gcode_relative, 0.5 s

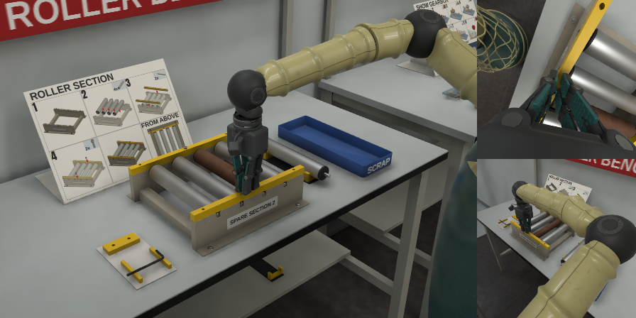R 550 316 118, 0 0 -100, 93 38 0, 8. Camera -442 853 783, 78 -41 -47, -46 -89 -1

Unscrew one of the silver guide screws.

G91 G1 X-7.3 Y-10.4 Z-0.8 A0.2 B-0.2 C57.9 S0.0
